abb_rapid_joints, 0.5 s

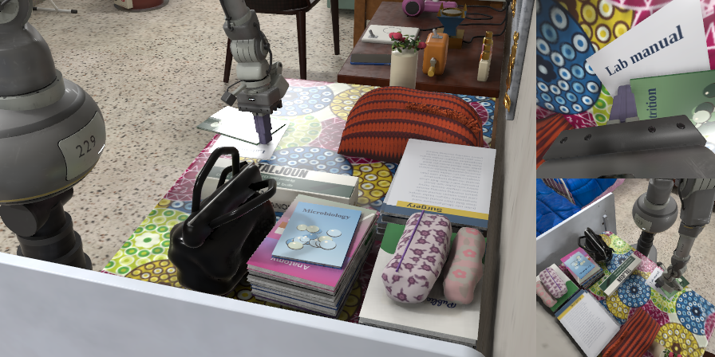R joints -40 68 8 93 -45 21 11, 408 347 17, 14 -5 -99, -95 27 -15, 0. Torso joints 180. Camera 886 -980 769, -29 80 -52, 95 32 -4
MoveAbsJ [-40.2,67.6,7.6,93.3,-45.0,20.8,11.5], vmax, fine, tool0;
g_MoveTo 0.0;
Set_torso [179.8];

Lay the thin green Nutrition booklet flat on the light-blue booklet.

MoveAbsJ [-26.2,71.7,21.5,88.0,-40.4,29.2,-3.6], vmax, fine, tool0;
g_MoveTo 0.5;
